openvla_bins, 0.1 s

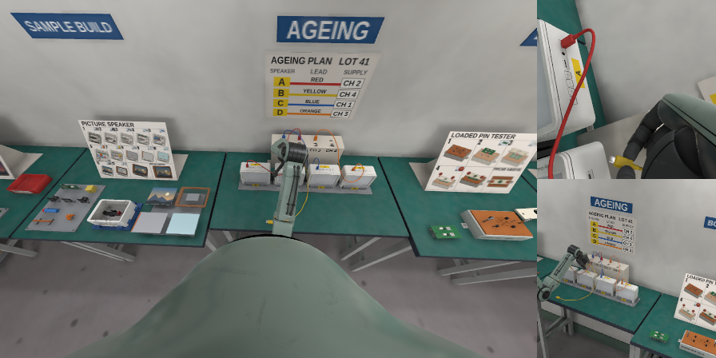R 74 -96 877, 29 30 91, -54 -73 42, 0, tips 22 42 128, 24 68 131, 8 54 76, -14 51 68. Base. Camera 1575, 0 -58 -81

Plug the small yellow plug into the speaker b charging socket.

128 127 124 132 128 119 1 128 128 128 128 128 128 128 128 128 128 128 128 128 128 128
